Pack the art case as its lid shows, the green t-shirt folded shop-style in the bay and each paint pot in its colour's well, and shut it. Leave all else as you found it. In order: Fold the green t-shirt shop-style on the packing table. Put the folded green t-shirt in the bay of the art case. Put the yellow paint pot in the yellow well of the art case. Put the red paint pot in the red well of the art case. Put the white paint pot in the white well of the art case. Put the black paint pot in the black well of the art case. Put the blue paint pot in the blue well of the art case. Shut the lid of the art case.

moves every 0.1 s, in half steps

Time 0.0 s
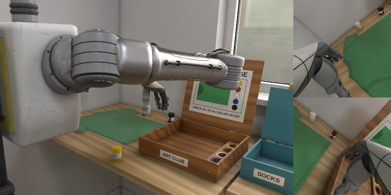C514 R508577510500600500565500576103t509490633i525612635m507613635r489613631e556523432 L412574576501600500433500426103t509510633i525388635m506387635r489387631e348586517

R499498498 L499498498
R494498493501508498500
R484500488505520495500
R477502486506528492500e476500540
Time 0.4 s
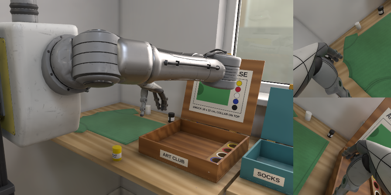C514 R506577509503600503572496569103t509490633i525612635m507613635r489613631e554523435 L412574576501600499433500426103t509510633i525388635m506387635r489387631e348586517

R475502486504530491500e470486550
R473502485504532491500e469476552
R475504484504532491500e463474554 L501496496
R477504484504530491500e459476553
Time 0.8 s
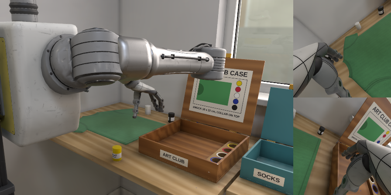C514 R500579506510599505586489550103t509490633i525612635m506613635r489613631e547519445 L412574575501600499433500426103t509510633i525388635m506387635r489387631e348586517

R475504486504530491500e460478551
R476502488504530493500e456484550 Le502500501
R475502486504530493500e451476549
R475504486504532491500e446458552 Le503500503
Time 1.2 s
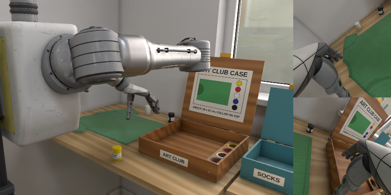C514 R495579504517598505594482529103t509490633i525612635m506613635r489613631e538514456 L412574575501600499433500426103t509510633i525388635m506387635r489387631e348586517

R477502486504532491500e440448552
R482500488502522493500e456464535
R492498494499510498500e481484514
R501498496 Le500496500
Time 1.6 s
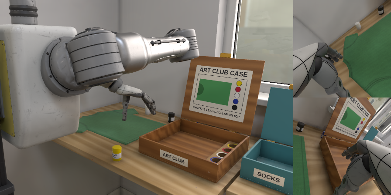C514 R492580502521598504596478516103t509490633i525612635m506613635r489613631e529507463 L412574575501600499433500426103t509510633i525388635m506387635r489387631e348587518

hold
hold
hold
hold
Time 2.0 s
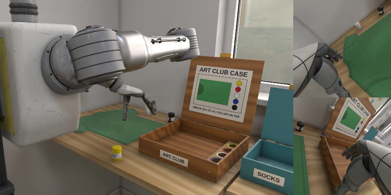C514 R493580502521598504596479516103t509490633i525612635m506613635r489613631e529506463 L412574575501600499433500426103t509510633i525388635m506387635r489387631e348586517

hold
R499496496
hold
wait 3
R501500496e500504500 L501500498e501496496
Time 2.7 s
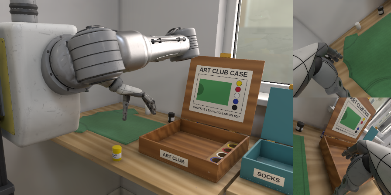C514 R492580502521598504596479516103t509490633i525612635m506613635r489613631e529506463 L412574575501600499433500426103t509510633i525388635m506387635r489387631e348586517

Re500500500 Le499492490
Re497496503 Le498488484
R499500498e497492503 Le497486482
Re495492504 Le496482478
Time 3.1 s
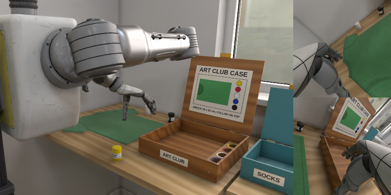C514 R492580502521598504596479516103t509490633i525612635m506613635r489613631e529505463 L412574576501600499433500426103t509510633i525388635m506387635r489387631e347583514

Re495490504 Le497480476
Re495488504 Le497478474
Re494488502 Le497476474
Re494488502 Le497474474
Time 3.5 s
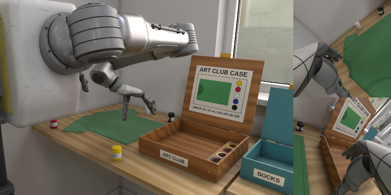C514 R492580502521598504596479516103t509490633i525612635m506613635r489613631e528502464 L412574576501600499433500426103t509510633i525388635m506387635r489387631e346578509

Re494486502 Le497474476
Re494488502 Le498476478
Re496490501 Le499478482
R501496496e496490501 L499496498e500480484
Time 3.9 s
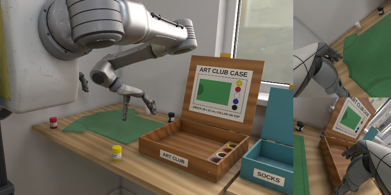C514 R492580502521598504596479516103t509490633i525612635m506613635r489613631e527500464 L412574576501600499433500426103t509510633i525388635m506387635r489387631e345573504

Re496492501 Le501484487
R499496498e496494501 Le502488491
hold
hold
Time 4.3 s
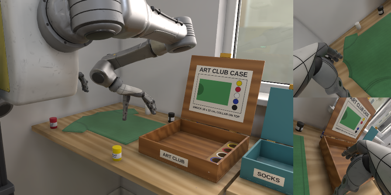C514 R492580502521598504596479516103t509490633i525612635m506613635r489613631e526498464 L412574576501600499433500426103t509510633i525388635m506387635r489387631e345570501

hold
hold
R490498501499490502500t500501500i500499500m500499500r500499500e492480508 L505502472500492500500t500499500i500501500m500501500r500501500
R477500506497482505500t501504501i500496501m500495500r500496500e485468514 L508510446500486500500t501496501i500504501m500505500r500504500
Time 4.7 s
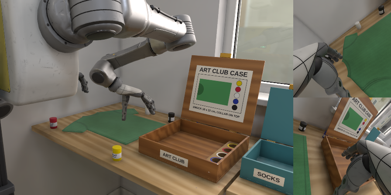C514 R491580503520598504596480521103t509491633i525611635m506612635r489612631e525497465 L413575572501600499436500423103t509509633i525389635m506388635r489387631e346571500

R473502508498480507500t501507501i500493501m500492500r500492500e489474511 L507514436502482499500t501493501i500507501m500508500r500508500
R475504507498480509500t502510500i500491500m500490500r500490500 L506514440500482500500t502490500i500510500m500510500r500510500
R479508508496478509500t502511500i500489500m500490500r500489500 L505518445500484500500t502489500i500511500m500510500r500511500
R482508509496478507500t502509500i500491499m500489500r500489500 L506520446501484502500t502491500i500509499m500511500r500511500
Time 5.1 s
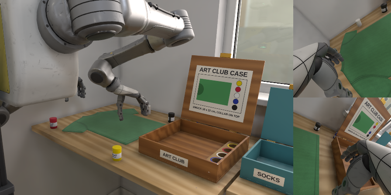C514 R485582505513599504592486536080t511503634i525599636m506600635r489600631e524493467 L414579560501600501447501415080t511497634i525401636m506400635r489400631e348577488

R481512507498478507500t501509500i500491500m500489500r500489500 L503522449499482502500t501491500i500509500m500511500r500511500
R481514507498478509500t502510500i500490500m500489500r500489500 L499524452498482501500t502490500i500510500m500511500r500511500
R485516504496480509500t502511500i500489500m500489500r500489500 L500530456500484500500t502489500i500511500m500511500r500511500
R487518504496480507500t502510500i500489500m500489500r500489500 L503532460500484500500t502490500i500511500m500511500r500511500
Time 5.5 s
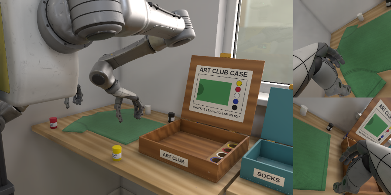C514 R482585507507600503586493551055t513515634i525586636m506586635r489586631e524493466 L414585551501600500459501409055t513485634i525414635m506414635r489414631e350581476

R488520503498478507500t502510500i500489500m500489500r500489500 L501532466500482500500t502490500i500511500m500511500r500511500
R488522503498478509500t501509500i500489500m500490500r500493500 L498532469500482500500t501491500i500511500m500510500r500507500
R490522501498480509500t501508500i500495500m500495500r500495500 L496534472500484500500t501492500i500505500m500505500r500505500
R492526500498480507500t500502500i500496500m500496500r500496500 L495536474500486500500t500498500i500504500m500504500r500504500
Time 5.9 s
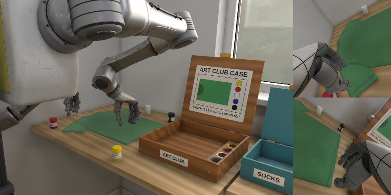C514 R479591508501600501577498564034t514525634i525575636m506575635r489577631e526494465 L414593545501600500471501404033t514475634i525425636m506425635r489423631e352584464

R494534500499480504500t500503500 L494538477501486502500t500497500
R496544499501482502500t500502499i500496499 L496542478501486502500t500498499i500503499e492492463
R498554499500482500500t501512498i499492499m500496499 L497548482500488500500t501488498i499507499m500504499e478486473
R495558497500484500500t500501500i500501500m500501500 L496548485500488500500t500499500i500499500m500499500e485492475
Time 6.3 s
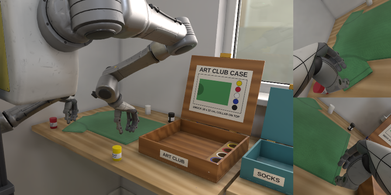C514 R478602508500600500567500574023t516532633i524569635m506572635r489574631e526499464 L412603542501600500481500402023t516468633i524430635m506428635r489426631e350582455

R497536497t500504500i500499500m500499500 L497530488t500496500i500502500m500501500
R499510496t499495501i501504500m500502500 Lt499505501i501496500m500498500
Rm500501500 Li500498500m500499500
hold
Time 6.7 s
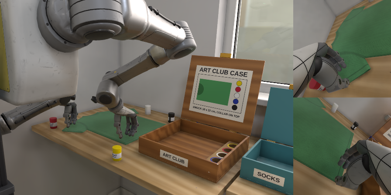C514 R478605508500600500566500576028t515528634i525573635m506574635r489574631e525502464 L412605541501600500483500402029t515472634i525427635m506427635r489426631e350582453

hold
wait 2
L501496498
hold
R501498498500498500500
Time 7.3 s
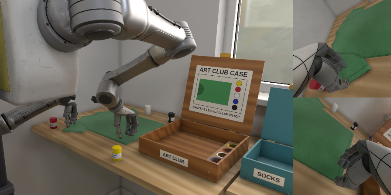C514 R478605508500600500565500576029t515528634i525573635m506574635r489574631e525502464 L412605541501600500483500402030t515472634i524426635m506426635r489426631e350582453

hold
hold
R499508498 L499506498
R501518498502500499500 L499516498
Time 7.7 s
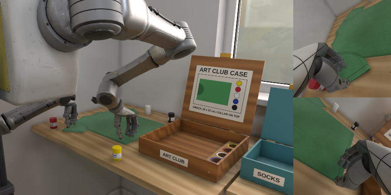C514 R478606508500600500565500576029t515528634i525573635m506574635r489574631e525503464 L412606541501600500482500402030t515472634i524426635m506426635r489426631e350582453

R501520498 L499522498e491498498
R502518499 L501520498e485494504
R502516499 L501518496499498498500e488496503
R501510498 L501512496
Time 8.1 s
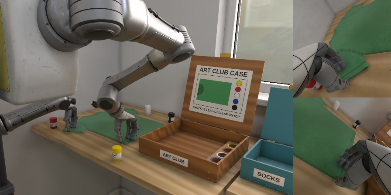C514 R478610508500600501565499576029t515528634i525573635m506574635r489574631e524506464 L412611541501600500483500401030t515472634i524426635m506426635r489426631e348581452

R501504498 L499506498
hold
R499500498501500502500
hold
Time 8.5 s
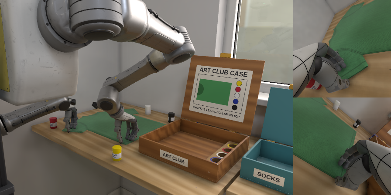C514 R478611508500600501565499576029t515528634i525573635m506574635r489574631e524507464 L412612541501600500483500401030t515472634i524426635m506426635r489426631e347581452

hold
Rt500501500m500499500r500498500 L501500496t500499500m500501500r500502500
R501500498t501505500i500497500m500495500r500495500 L501502496t501495500i500504500m500505500r500505500
Rr500495500 Lr500505500
R499500496i500497500m500495500r500495500 Lm500504500r500505500
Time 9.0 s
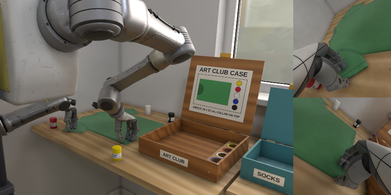C514 R478611508500600501565499576023t515531634i525571635m506570635r489570631e524507464 L412612541501600500483501401023t515469634i525429635m506430635r489430631e347581452

Rt500503500i500497500m500495500r500495500 Lt500497500i500504500m500505500r500505500
Rt500503500i500497500m500495500r500495500 Lt500497500r500505500
Rt500503500i500497500m500495500r500495500 Lt500497500i500504500m500504500r500505500
Rt501503500i500497500m500495500r500495500 Lt501497500i500504500m500505500r500505500
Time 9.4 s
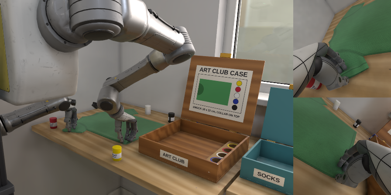C514 R478611508500600501565499576015t516535634i525568635m506565635r489564631e524507464 L412612541501600500483501401015t516465634i524433635m506434635r489436631e347581452

Rt501503500i500497500m500495500r500495500 Lt501497500i500504500r500505500
Rt501504500i500497500m500495500r500495500 Lt501496500i500504500m500505500r500505500
Ri500497501m500495500r500495500 Li500504500m500505500r500505500
Rt501504501i500497501m500495500r500495500 Lt501496500i500504500m500505500r500505500
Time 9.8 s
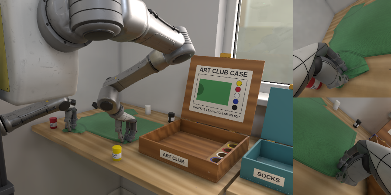C514 R478611508500600501565499576007t517538634i525564635m507559635r489558632e524507464 L412612541501600500483501401006t517462634i525438635m506440635r489442632e347581452

Ri500496500m500495500r500495500 Lt501496500i500504500m500505500r500506500
Rt501505500i500494500m500494500r500495500 Li500504500m500505500r500505500
Rt501506500i500494500m500494500 Lt501496500i500504500m500505500
Rt501507499i500495500 Lt501496500i500505500m500505500
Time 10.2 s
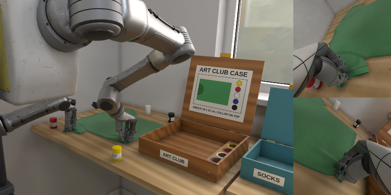C514 R478611508500600501565499576000t517541635i525558636m507555636r489552632e524507464 L412612541501600500483501401000t517459635i525442635m507445636r489448632e347581452

Rt501508499i500494499m500498499 Lt501495500i500505500
Rt501510497i499496499m500496498 Lt501493499i500505499m500501499
Rt503525490i497488495m499491495 Lt502486495i499507497m499505497
Rt505538482i495481491m498486493 Lt504471488i496515494m499510495
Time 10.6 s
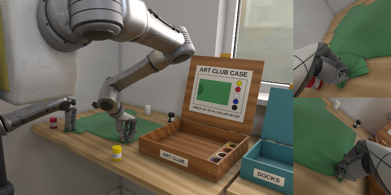C514 R478611508500600501565499576000t517542636i525555636m507555637r489551632e524507464 L412612541501600500483501401000t517458635i525445636m507445636r489449632e347581452

Rt506543477i494478489m498484492 Lt506459479i494522489m499515493
Rt506543477 Lt506459478
Rt506542477m496485492 Lt505460478i495523488
Rt506542477i494479489 Lt505462479
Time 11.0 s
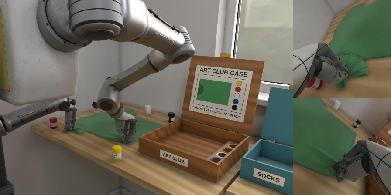C514 R478611508500600501565499576000t517544635i526554636m507554637r489551632e524507464 L413612541501600500483500401000t518454634i525446636m504448636r489449632e348581452

R501502498t506542477 Lt505463479
Rt506541478 Lt505463479i494521489
Rt506541478 Lt505463479
Rt506541478 Lt505463479
Rt506541478 Lt505464480
Rt506541478 Lt505464480
R502500499t506541478 L500494500500502500500t505464480
R502490501t506541478 L505474505498508501500t505464480
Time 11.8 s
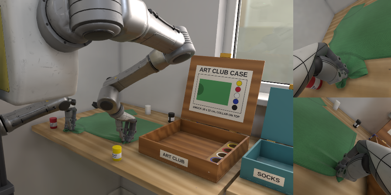C514 R478611508500600501565499576000t517544635i525555636m508554637r489551632e524507464 L413611541501600500483500402000t518453634i525446636m504448636r489449632e347581452

R505482503499500502500t506541478 L511454511497512503500t505464480
R507478504497500503500t506541478 L516446514496514501500t505464480
R507478504497500503500t506541478 L517450516496516501500t505464480
R505480505497500503500t506541478 L515454517496516501500t505464480
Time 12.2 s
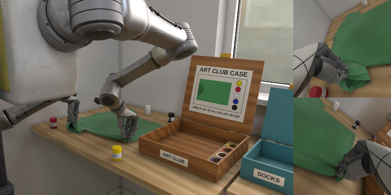C514 R479607509498600499565502576000t517544635i525555636m509554637r489551632e526503463 L416602544500600497473497404000t518453634i525445636m504448636r489449632e348581463

R505482505497500503500t506541478 L516458519496514501500t505464480
R510484506495500504500t506541478 L518464520494516502500t505464480
R510484507495500505500t506541478 L521468523493518504500t505464480
R510486507493500506500t506541478 L523470525493518504500t505464480
